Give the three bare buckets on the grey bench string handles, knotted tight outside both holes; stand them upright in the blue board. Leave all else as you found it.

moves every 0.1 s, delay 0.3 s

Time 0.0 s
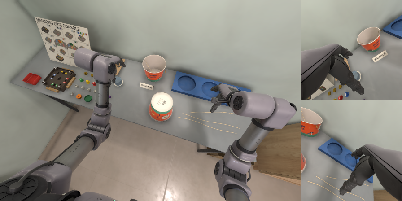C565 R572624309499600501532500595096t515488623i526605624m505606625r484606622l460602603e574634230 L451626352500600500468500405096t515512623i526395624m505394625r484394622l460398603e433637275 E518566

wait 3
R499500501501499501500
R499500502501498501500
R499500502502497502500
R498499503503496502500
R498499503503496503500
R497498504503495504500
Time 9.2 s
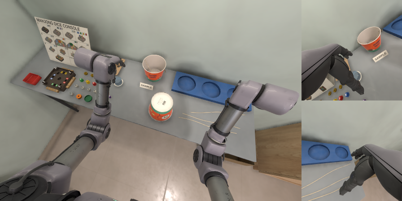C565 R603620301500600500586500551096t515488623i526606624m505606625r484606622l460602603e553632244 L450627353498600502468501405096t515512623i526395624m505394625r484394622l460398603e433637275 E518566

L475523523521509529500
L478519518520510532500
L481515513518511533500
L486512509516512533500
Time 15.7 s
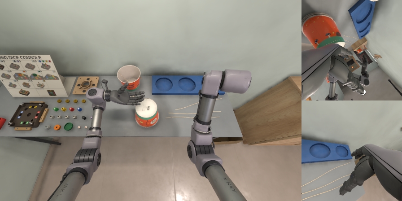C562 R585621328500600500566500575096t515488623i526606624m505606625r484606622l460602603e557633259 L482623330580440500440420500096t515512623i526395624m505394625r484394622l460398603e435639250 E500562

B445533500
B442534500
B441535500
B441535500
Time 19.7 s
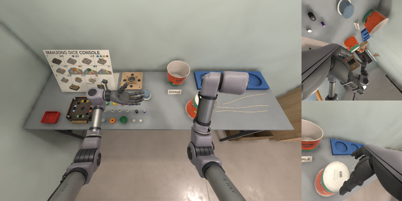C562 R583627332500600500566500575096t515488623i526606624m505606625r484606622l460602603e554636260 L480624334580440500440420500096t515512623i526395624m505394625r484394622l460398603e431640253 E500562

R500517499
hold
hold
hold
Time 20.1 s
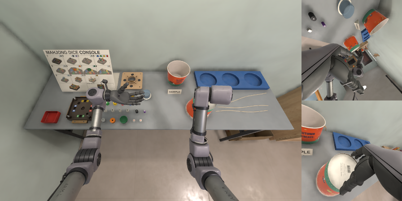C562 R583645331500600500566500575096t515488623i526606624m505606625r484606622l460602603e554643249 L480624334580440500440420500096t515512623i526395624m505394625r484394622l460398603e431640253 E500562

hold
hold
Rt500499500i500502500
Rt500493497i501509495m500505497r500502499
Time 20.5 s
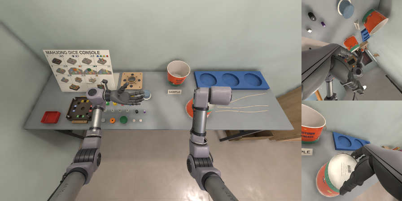C562 R583645331500600500566500575096t515488623i526606624m505606625r484606622l460602603e554644248 L479624334580440500440420500096t515512623i526395624m505394625r484394622l460398603e431640253 E500562

Rt500484492i502521488m500511494r499509495l499505497
Rt500479487i503523483m500520487r498518488l498511492
Rt500482487i502519485m500519485r498519486l496518484
Ri501510490r498517486l496518482
Rt500495495i501505493m500509491r499510491
Rm500505496r499506494
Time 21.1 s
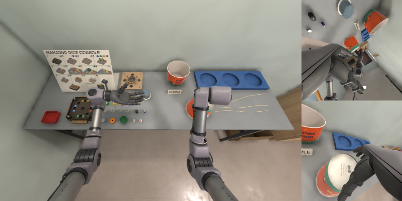C562 R583645331500600500566500575096t515467611i528627611m505624614r482622612l458611597e554644248 L479624334580440500440420500096t515512623i526395624m505394625r484394622l460398603e431640253 E500562

Ri500501498
R500499500l499503496 L500499500
R500493500e500493500 L500493500e500493500
R500485500e500485500 L500485500e500485500
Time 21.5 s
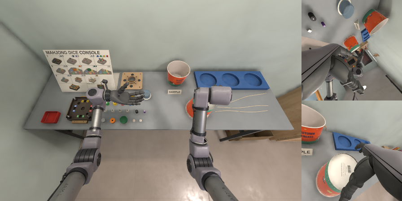C562 R583645331500600500566500575096t515463607i529632604m505633606r481632602l456623585e554644248 L479624334580440500440420500096t515512623i526395624m505394625r484394622l460398603e431640253 E500562

R500478500e500479500 L500478500e500479500
R500478500e500479500 L500478500e500479500
R500481500e500480499 L500482500e500479500
R500490500e500488498 L500490500e500487500
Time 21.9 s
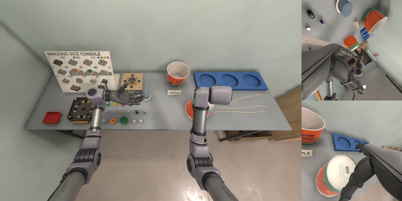C562 R586644325500600500566500575096t515463607i529632604m505633606r481633601l455626581e556643242 L482622328580440500440420500096t515512623i526395624m505394625r484394622l460398603e434639247 E500562

L500497500
hold
hold
hold
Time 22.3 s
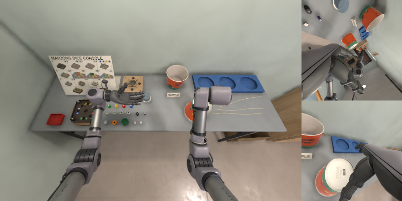C562 R582645328500600500566500575096t515463607i529632604m505633606r481633601l455626581e552644245 L478624331580440500440420500096t515512623i526395624m505394625r484394622l460398603e430639250 E500562

R500501501t501500500r500500501l500499501
R499510504500499500500t500501500i500499501m500499500r500497503l501497504
R498517507500498500500t500503502i500498501
R498514505t500500499m500499501r500499501l500500501
Rt500498499i500498503m500498503r500499501l500500501
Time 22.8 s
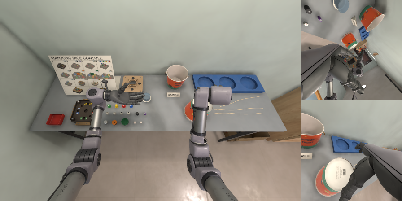C562 R582646329500600500566500575096t515463607i529632604m505633606r481633602l455625582e552644245 L478624331580440500440420500096t515512623i526395624m505394625r484394622l460398603e430639250 E500562

Ri500499502
Rt500498499
hold
hold
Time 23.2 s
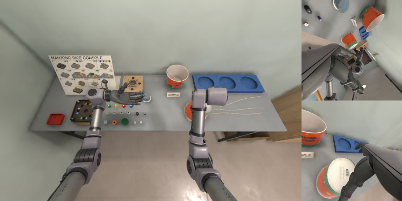C562 R581650331500600500565500576096t515464608i529630606m505631607r481631604l455623584e552644244 L478624331580440500440420500096t515512623i526395624m505394625r484394622l460398603e430639250 E500562

R500506500
R500513500
R500521499
R500525499
R500523499
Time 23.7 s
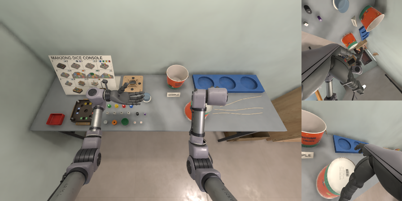C562 R581652331500600500565500576096t515463607i529630607m505630609r481630605l456623585e552645243 L478624331580440500440420500096t515512623i526395624m505394625r484394622l460398603e430639250 E500562

R500518500
R501512501
R500507500
R500503500
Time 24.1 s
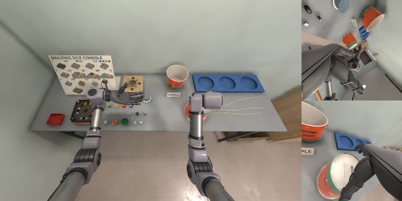C562 R581660330500600500565500576096t515463607i529630607m505630609r481630605l456623585e552647239 L478624331580440500440420500096t515512623i526395624m505394625r484394622l460398603e430639250 E500562

hold
hold
hold
Rt500501501i499495504m500496504r500497503l501498503
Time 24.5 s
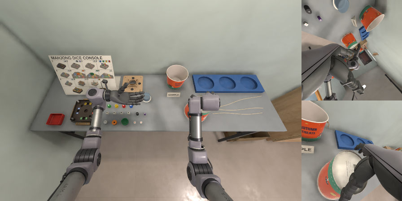C562 R581664330500600500565500576096t515463607i529630607m505630609r481630605l456623585e552647238 L478624331580440500440420500096t515512623i526395624m505394625r484394622l460398603e430639250 E500562

Rt500505503i499492507m500492506r501493506l501495506
Rt500507507i499489509m500490508r501490508l502492509
Rt500511508i499489508m500489508r501489508l502491509
Rt500511507i499489508m500489508r501489508l502490509
Rt500512506i499489507m500488507r501489508l502490508
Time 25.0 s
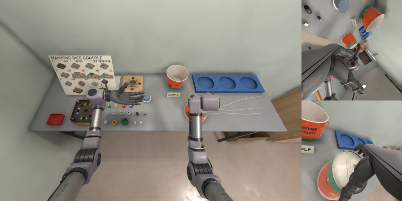C562 R581664330500600500565500576096t515467611i528622614m505623614r482624610l457618590e552647238 L478624331580440500440420500096t515512623i526395624m505394625r484394622l460398603e430639250 E500562

Rt500502502i500498500m500500499r501495504l501495504
Rt500504503i500498500m500501498
Rt500504502i500499499
Rt500505503i500496502m500497501r500498500l500498501
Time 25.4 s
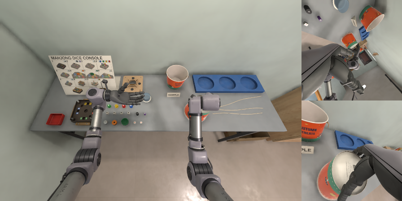C562 R581664331500600500565500576096t515473615i527615620m505615621r483611619l459607600e552647238 L478624331580440500440420500096t515512623i526395624m505394625r484394622l460398603e430639250 E500562

Rt500506503i500494503m500496502r500497501
Rt499506503i500493503m500495502
Rt499508503r500499500
Rt500510504i500494502r500499500
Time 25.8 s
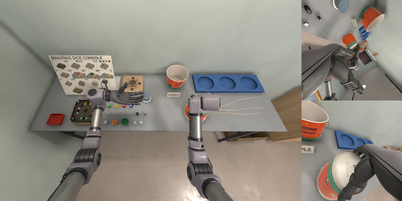C562 R581664330500600500565500576096t515474617i527614619m505616620r483611619l460605601e553647238 L478624331580440500440420500096t515512623i526395624m505394625r484394622l460398603e430639250 E500562

Ri500494502
R500500499i500494502 Lt500497501i500503501m500503500r500503500l501502501
R500498499 L500501500t500494501i499507501m500507500r501507500l501505503
R500493500 L500502500t500490501i499510501m500510500r501510500l502507504
R500486500 L500503500t500489501i499510500m500511500r501511500l501506503
R500477501 L500503501t500489500i499510500m500511500r501511500l501507503
R500466501 L500503501t500489500i499510500m500511500r501511500l502507503
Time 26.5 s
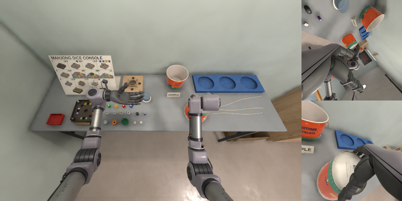C562 R581663330500600500565500576096t515476617i527614619m505615620r483610619l460605601e552647238 L478624331580440500440420500093t515508624i525400626m505398625r484399622l461401605e430639250 E500562

R500456501 L500503501t500489500i499510500m500511500r501511500l502509502
R500450500 Lt500489500i499510500m500511500r501511500l502510501
R500450500500499500500 L500502500t500499500i500501500m500503500r500505500
R500450500500497500500t500506502i500495502m500496501l500499501 L500502500t500492500i500503500m500502500r500504500l501506500
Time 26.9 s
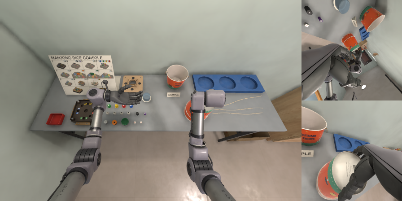C562 R581649330500600500565500576096t515477618i527613620m505615620r484610619l460605601e552644244 L478626332580440500440420500063t515492625i524415626m505414625r486414622l463412609e430639251 E500562

R500455499500493500500 L500503500t500501500m500501500r500501500l500501500
R500466498500486499500 L500503500t500497500i500504500m500505500r500503500l501502500
R500477497501479499500t500508502i500491504m500493503l500498501 L500504500t500499500i500501500m500501500l501503500
R500484496501474499500t500509502i500491504l501497502 L500504500t501485498i499507499m500503499r500502500
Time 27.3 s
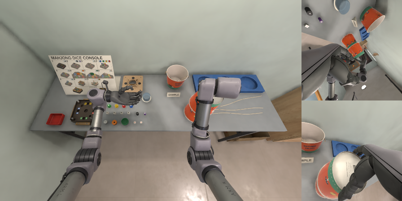C562 R581629330500600501561499579096t515478618i527612620m505614621r484610619l460605602e553637255 L478626332580440500440420500051t515485625i524419626m505419625r486421622l465420610e430639250 E500562

R499489496502471499500 L501503500t500499500i500502500m500501500l500501500
R496493498504471500500 L501503500t500499500i500502500m500501500
R494497498505471501500t499506502i500491503m499493502 L500504500t499505500m500501500
R493499498506470501500i500492503 L500504499m500501500
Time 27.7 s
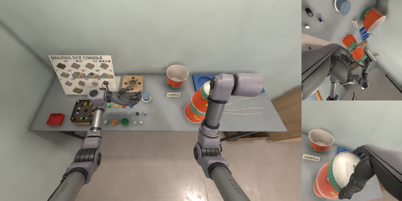C562 R581621329502600503529497596096t515481619i527611621m505613622r484610619l460602603e563636256 L478628332580440500440420500039t516478624i523425625m505422625r487423622l466423610e431639251 E500562

R491500498507470501500i500492503 L500503500
R489499499507471502500i501493503m499495501 L500503500
R486499499508471504500i501493503m499495501 L500503500
R485500499509472505500i501493502m499495501 L500504500
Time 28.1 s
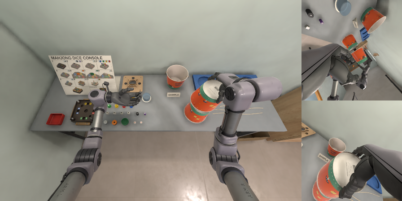C562 R578620328499599511486489598096t515482620i526610622m505611623r484610619l460601604e581637249 L479629332580440500440420500044t515483624i523424626m505423625r487423622l466423609e431640250 E500562

R483500499509472506500i501493502m499496501 L500504500
R481500500509472508500i501494502m499496501 L500503500
R478500501509473510500i501495502m499496501 L500502500
R477501500508474511500t500507502i501492503m499494502l500499501 L500503500
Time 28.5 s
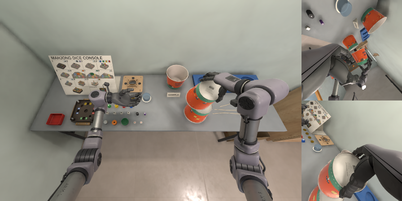C562 R571619328488597520448476582096t515483620i526608622m505610623r484609619l460601604e598633241 L478631331580440500440420500044t515483624i523424626m505423625r487423622l466423609e431640250 E500562

R474501500508473512500i501492503m499494502 L500504500
R472500501507474512500t500507502i501492503m499494502 L500503500
R470500502506474514500i501492503m499494501 L500503500
R467501502505474515500i501492503m499494501 L499503500
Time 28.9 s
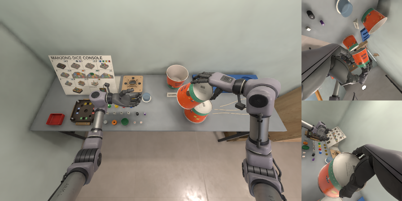C562 R560619328466591523425459552096t515484620i526608623m505609624r484609619l461600604e603630240 L478632331580440500440420500044t515483624i523424626m505423625r487423622l466423609e431640250 E500562

R466501502504475516500i501492503m499495501 L500503500
R466500503503477515500i501492503m499495501 L500502500
R472500502503481512500i501492503m499495501 L500502500
R480500501502486509500i501492502m499496501
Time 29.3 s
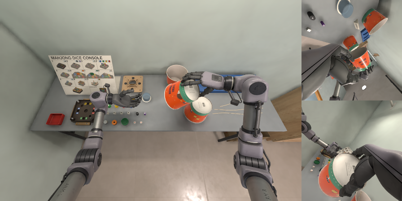C562 R545619328441580512422440518096t515485621i526608623m505608625r484609619l461600604e594630249 L478634331580440500440420500044t515483624i523424626m505423625r487423622l466423609e431640250 E500562

R490501501501493505500i501492502m499496500 L500501499
R496500500t499507501i501492502m499494501l500499500
R499500500t500509503i500499501l500502499 L500501500
hold
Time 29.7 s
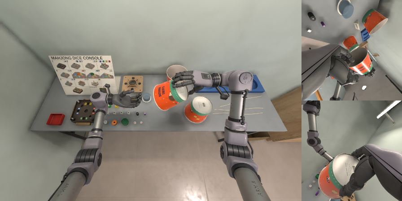C562 R536618329429571500429429500096t515489622i525599626m505605625r484609619l461600604e585629256 L479634331580440500440420500044t515483624i523424626m505423625r487423622l466423609e431640250 E500562

Rt501494500i501509498m500504500r500499501
R500501500499500499500t501489497i501512496m500508498r500500501l499504498
R499504500499500497500t500486495i501514494m500511496r500504498
R497508500499502494500t500487494i501512493m500511494r499508495l498508494
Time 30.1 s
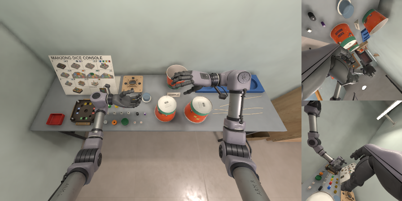C562 R536618329429570500430429500091t515495624i525599626m505602626r484609620l460602603e585629256 L478634331580440500440420500044t515483624i523424626m505423625r487423622l466423609e431640250 E500562

R495515501499503490500t500487494i501511493m500510493r499510493l497511491
R493521501499504487500t500488494i501512492m500510493r499510493
R491524501498505485500t500490493i501512491m500510492r499510493l497512490
R491526501498505483500t500489492i501511491m500510492r499510492l497512487
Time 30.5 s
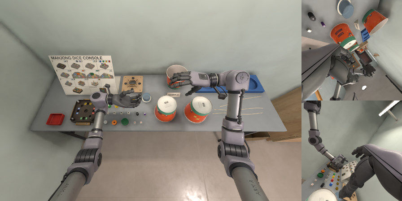C562 R535621329434575500425434502096t515480619i527613620m505614621r483614617l459606601e583630256 L478634331580440500440420500044t515483624i523424626m505423625r487423622l466423609e431640250 E500562

R491526501498505483500t500492493m500509493
R491525502498505483500t500495495r500504496
R491525502498506483500r500502498l499503496
R491526502498506483500
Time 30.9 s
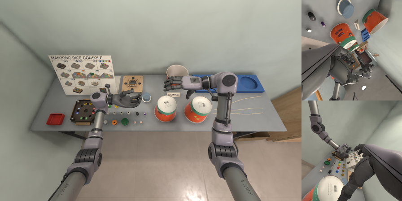C562 R532633329455589502411455510096t515465610i529628609m505628610r482628607l456619589e571634256 L478634331580440500440420500044t515483624i523424626m505423625r487423622l466423609e431640250 E500562

R491526501498505483500l499503497
R491526501498505484500
R492525502498505484500
R493522502499504485500
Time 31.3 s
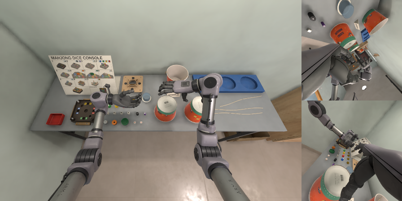C562 R529644330475597502405475518096t515463607i529629608m505630608r481630605l456620588e560636256 L478634331580440500440420500044t515483624i523424626m505423625r487423622l466423609e431640250 E500562

R494515501499503489500
R497509500499502493500
R499504500
hold
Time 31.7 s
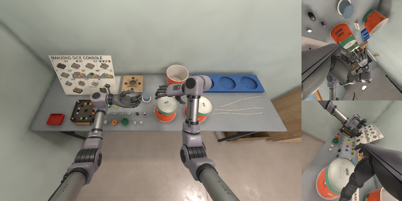C562 R527654331497600500403498525096t515463607i529629608m505631608r481630605l456623585e542636255 L478634331580440500440420500044t515483624i523424626m505423625r487423622l466423609e431640250 E500562

hold
R499508501
R498518502501500500500
R498525501
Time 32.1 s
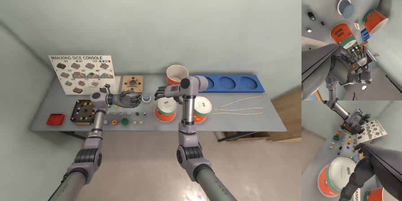C562 R527655330500600499403500526096t515463607i529629608m505631608r481630605l456623585e541636255 L478634331580440500440420500044t515483624i523424626m505423625r487423622l466423609e431640250 E500562

R498526500
R499520500
R500511501
R500505501
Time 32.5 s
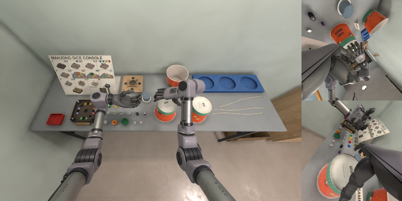C562 R526663331500600500403500526096t515463607i529629608m505631608r481630605l456623585e541637253 L478634331580440500440420500044t515483624i523424626m505423625r487423622l466423609e431640250 E500562

R500502500
hold
hold
Rt500501501i500498502m500498502r500498502l500499501
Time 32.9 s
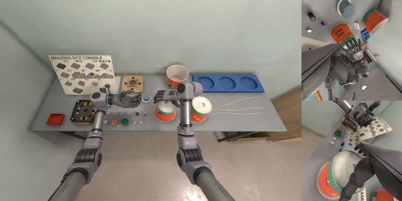C562 R526668331500600500403500526096t515463607i529629608m505631608r481630605l456623585e541638252 L478634331580440500440420500044t515483624i523424626m505423625r487423622l466423609e431640250 E500562

Rt500505503i499494505m500494505r501495505l501496504
Rt500507506i499491507m500491507r501491507l501494507
Rt500511508i499489508m500489508r501490508l502492509
Rt500511508i499489508m500489508r501489508l502492508
Rt500509506i499489508m500489508r501489508l502491508
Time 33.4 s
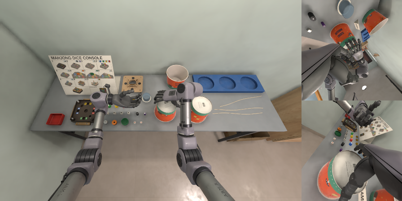C562 R526668331500600500403500526096t515467610i528624612m505625613r482625609l456619588e541639251 L478634331580440500440420500044t515483624i523424626m505423625r487423622l466423609e431640250 E500562

Rt500501501i500500499m500500499r500495503l501495504
Rt500502501i500500499
Rt500505502i500500498m500502497
Rt500504502
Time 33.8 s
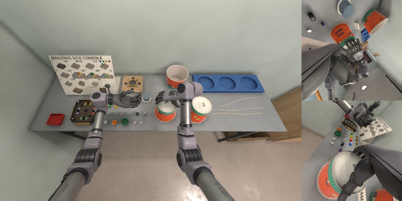C562 R525667331500600500403500526096t515473615i527617619m505617621r483614618l458611597e541638251 L478634331580440500440420500044t515483624i523424626m505423625r487423622l466423609e431640250 E500562

Rt500503501i500497501m500498501l500501499
Rt500502501i500495503m500496502r500498501l500499500
Rt500503502i500494504m500495503r500497502
hold
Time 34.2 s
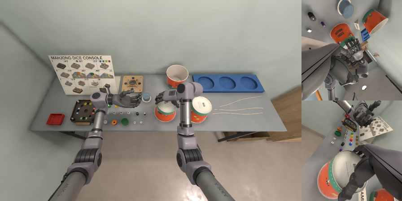C562 R526668331500600500403500526096t515476617i527617616m505619617r483614617l459607600e541638251 L478634331580440500440420500044t515483624i523424626m505423625r487423622l466423609e431640250 E500562

R500497500t500504502l500502499
R500494500t500505502i500496502m500498501r500499501
R500492500l500502499
R500492500t499505502r500499501
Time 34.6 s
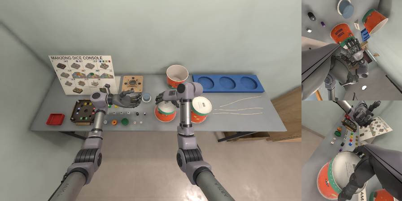C562 R526667331500600500403500526096t515476617i527615619m505616620r483611619l460604602e541638251 L478634331580440500440420500044t515483624i523424626m505423625r487423622l466423609e431640250 E500562

R500494500i500495502m500497501l500499500
hold
hold
hold
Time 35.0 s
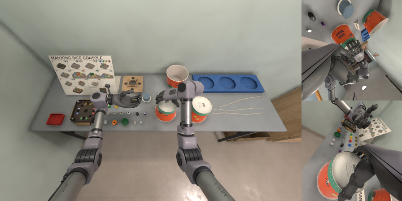C562 R526664331500600500403500526096t514477618i527615619m505616620r483610620l460605601e540638252 L478634331580440500440420500044t515483624i523424626m505423625r487423622l466423609e431640250 E500562

hold
R500499500
R500498500
R500497500
R500497500
R500497500
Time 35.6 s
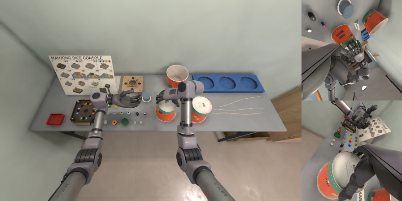C562 R526664331500600500403500526096t514478618i527614620m505615620r484610620l460605601e540638252 L478634331580440500440420500044t515483624i523424626m505423625r487423622l466423609e431640250 E500562

R500496500t501503501i501497501m499497501r500499500
hold
R500498500t501506502i500493503m499494503r500498501l500499501
R500498500i500493504m499494503r500497501l501497502
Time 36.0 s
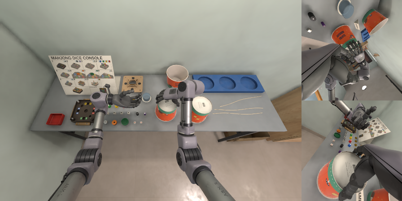C562 R526663331500600500403500526096t514478619i527613620m505614620r484610620l460605601e540638253 L478634331580440500440420500044t515483624i523424626m505423625r487423622l466423609e431640250 E500562

hold
Rt500506501i500494502m499496501
Ri501495502m499496501r500498501
Ri501495501m499497500r500498501
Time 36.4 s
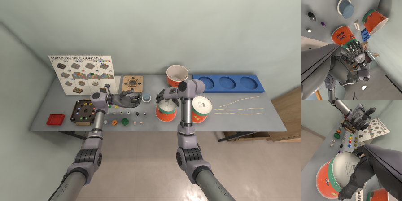C562 R526662331500600500403500526096t515480619i527612621m505613622r484608621l460603602e540637253 L478634331580440500440420500044t515483624i523424626m505423625r487423622l466423609e431640250 E500562

Rt499503501i501497501m499497500r500499500l500499501
Rt500500501i500499500m500499500l500500501
R500499500t500499500i500501500m500501500r500501499
R500498500t500499500l500501499
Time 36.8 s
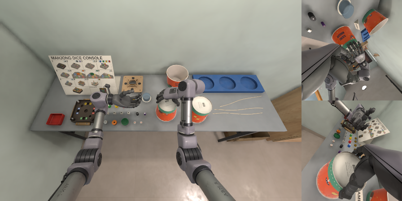C562 R526661331500600500403500526096t515481619i527611621m505612623r484607621l460602603e540637253 L478634331580440500440420500044t515483624i523424626m505423625r487423622l466423609e431640250 E500562

R500497500t500499499i500501499m500502499r500502499l499503498
R500497500t500498499i500501499l500500499
R500497500t500499499i500502499m500502498r500504498l499506496
R500497500t500501500r499506497l498507496
